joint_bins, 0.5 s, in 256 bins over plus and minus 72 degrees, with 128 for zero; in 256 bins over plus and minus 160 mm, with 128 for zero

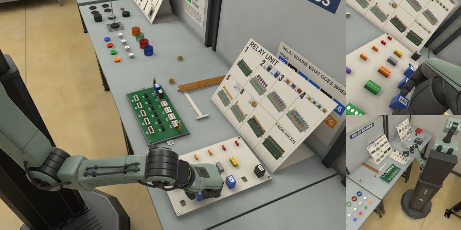R joints -39 13 103 20 -86 -31, 444 407 48, 0 -1 -100, 27 96 -1, 17, tips 19 31 149, 20 82 150, 8 52 89, -13 49 79. Torso joints 633. Base. Camera 718 96 784, -56 43 -71, 61 79 -1

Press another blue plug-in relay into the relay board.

128 128 128 128 128 128 18 128 133 128 128 123 128 128 128 128 128 128 128 128 128 128 128
